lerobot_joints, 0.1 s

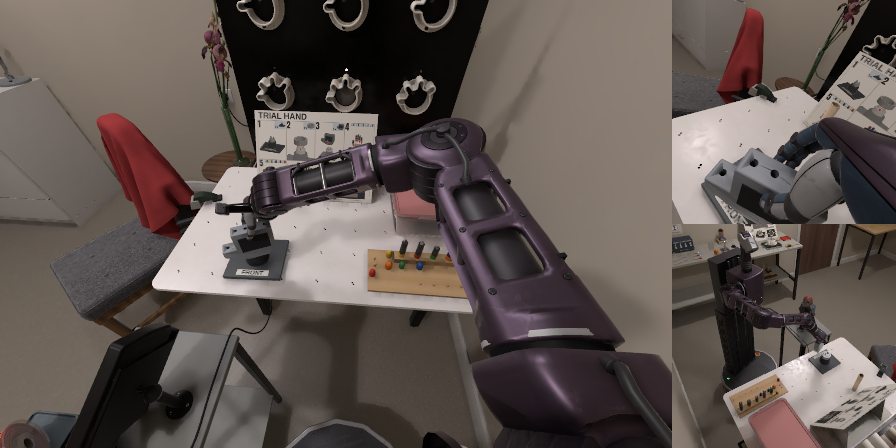R joints 99 16 -113 92 58 -45 97, 564 82 185, -3 34 -94, 100 9 -1, 25, tips 13 19 104, 20 56 106, 6 57 105, -9 36 47, -18 35 43. Torso joints 671. Base. Head -14 46. Camera 130 -21 613, 68 -16 -72, -24 -97 0
{"j1.pos": 98.6, "j2.pos": 16.3, "j3.pos": -112.6, "j4.pos": 91.9, "j5.pos": 58.3, "j6.pos": -44.8, "j7.pos": 97.0, "grip.pos": 31, "thumb_x.pos": 13.0, "thumb_y.pos": 18.7, "thumb_z.pos": 104.5, "index_x.pos": 20.3, "index_y.pos": 56.3, "index_z.pos": 105.7, "middle_x.pos": 5.5, "middle_y.pos": 56.7, "middle_z.pos": 105.1, "ring_x.pos": -8.8, "ring_y.pos": 35.7, "ring_z.pos": 46.9, "little_x.pos": -18.2, "little_y.pos": 34.7, "little_z.pos": 42.6, "t1.pos": 670.8, "forward.pos": 0.0, "left.pos": 0.0, "turn_left.pos": 0.0, "pan.pos": -13.7, "tilt.pos": 45.9}

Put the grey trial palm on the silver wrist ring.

{"j1.pos": 98.6, "j2.pos": 11.6, "j3.pos": -111.7, "j4.pos": 86.5, "j5.pos": 57.8, "j6.pos": -51.2, "j7.pos": 104.9, "grip.pos": 13, "thumb_x.pos": 15.1, "thumb_y.pos": 35.5, "thumb_z.pos": 100.4, "index_x.pos": 18.9, "index_y.pos": 47.6, "index_z.pos": 103.1, "middle_x.pos": 5.4, "middle_y.pos": 50.0, "middle_z.pos": 103.1, "ring_x.pos": -8.6, "ring_y.pos": 35.5, "ring_z.pos": 47.0, "little_x.pos": -17.8, "little_y.pos": 34.7, "little_z.pos": 42.6, "t1.pos": 669.8, "forward.pos": -0.1, "left.pos": 0.2, "turn_left.pos": 0.0, "pan.pos": -13.6, "tilt.pos": 45.8}
